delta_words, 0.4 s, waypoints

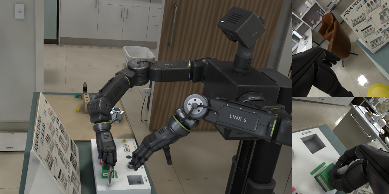R -56 742 1107, -1 100 2, 44 2 -90, 26, tips 12 20 104, 19 59 105, 5 59 104, -8 34 52, -17 33 47. L 78 547 835, 0 100 0, 98 0 22, 81, tips 13 10 103, 18 -89 104, 3 -90 105, -11 -90 102, -24 -88 86. Base. Camera 836, 4 39 92, 99 -11 0

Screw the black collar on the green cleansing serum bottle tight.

R right 1 tipnear 1 cw 41 close 15t502517496i499491498m500491497r500500497l500501497 L away 1 B500500500
